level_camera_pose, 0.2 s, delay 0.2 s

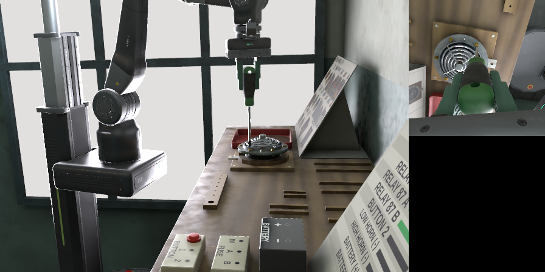R 111 150 1196, 0 100 0, -100 0 -9, 31. Base. Camera 378, -1 23 97, 100 4 0
R528538549500600500400500491031 B500500500

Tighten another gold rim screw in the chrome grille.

R527537548500600500444500417021
